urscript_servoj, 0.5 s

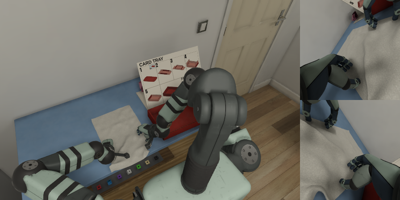R joints 120 3 32 120 27 40 -5, 472 -50 15, 12 3 -99, 95 28 12, 41, tips 12 14 104, 18 68 105, 3 69 105, -10 69 102. L joints 98 43 60 124 40 47 -39, 473 131 15, 12 -3 -99, -96 24 -13, 40, tips 12 -16 104, 18 -69 105, 3 -69 105, -11 -69 102. Torso joints 765. Base. Camera -87 206 911, 62 -33 -71, -47 -88 0
servoj([2.0876, 0.0595, 0.5671, 2.0948, 0.4632, 0.7002, -0.0813]) # right
rq_move(124) # right
set_thumb([0.012, 0.014, 0.104]) # right
set_index([0.018, 0.068, 0.105]) # right
set_middle([0.003, 0.069, 0.105]) # right
set_ring([-0.010, 0.069, 0.102]) # right
servoj([1.7177, 0.7562, 1.0406, 2.1695, 0.6938, 0.8126, -0.6859]) # left
rq_move(128) # left
set_thumb([0.012, -0.016, 0.104]) # left
set_index([0.018, -0.069, 0.105]) # left
set_middle([0.003, -0.069, 0.105]) # left
set_ring([-0.011, -0.069, 0.102]) # left
set_torso([0.765])
set_base([0.000, 0.000, 0.0000])

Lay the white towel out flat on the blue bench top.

servoj([2.0975, 0.0211, 0.5923, 2.2178, 0.5616, 0.7945, 0.0618]) # right
rq_move(93) # right
set_thumb([0.014, 0.005, 0.105]) # right
set_ring([-0.010, 0.068, 0.103]) # right
servoj([1.7221, 0.7674, 1.0112, 2.2921, 0.7480, 0.9062, -0.5939]) # left
rq_move(89) # left
set_thumb([0.014, -0.004, 0.105]) # left
set_index([0.018, -0.068, 0.105]) # left
set_middle([0.003, -0.068, 0.105]) # left
set_ring([-0.011, -0.068, 0.102]) # left
set_base([0.000, 0.000, 0.0001])
